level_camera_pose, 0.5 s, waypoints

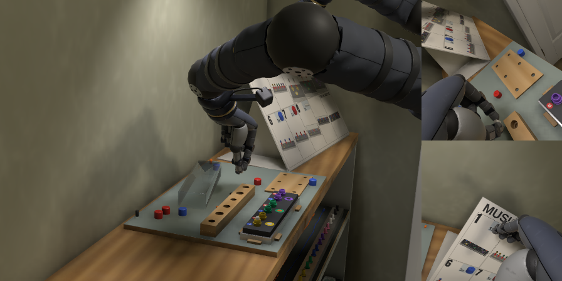R 174 188 1407, 0 100 0, -74 0 68, 96, tips 15 -12 123, 21 106 124, 4 106 125, -13 107 122, -28 104 102. L 71 373 1174, 2 100 4, -50 5 -86, 0, tips 15 -38 124, 17 -55 125, 7 -44 67, -10 -41 60, -21 -40 54. Camera 446, 1 27 96, 100 -3 0
R543547602500600500426500568096t500500500i500500500m500500500r500500500l500500500 L518593544502600504450505414000t500500500i500500500m500500500r500500500l500500500

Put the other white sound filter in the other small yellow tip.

R544547602500600500426500568096 L523592513500600506491506401000t501494498i501505498l500501501
